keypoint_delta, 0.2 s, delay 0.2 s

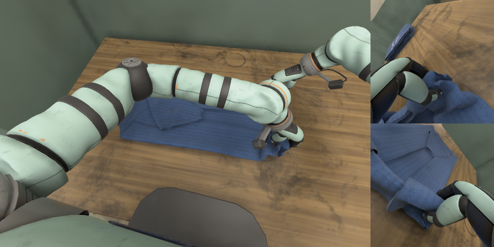R 292 461 363, 3 100 -1, -98 3 18, 5, tips 14 34 103, 17 50 104, 4 51 104. L 256 459 173, 3 100 0, -98 3 18, 10, tips 13 -30 103, 17 -52 105, 3 -55 104. Base. Head 14 52. Camera 511, -4 88 48, 100 4 0

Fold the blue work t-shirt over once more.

R465468506502499501511500499t501512495i500492497m499497499 L465468506517500497497499500t501488496i500510497m500503499 B500500500 E500500
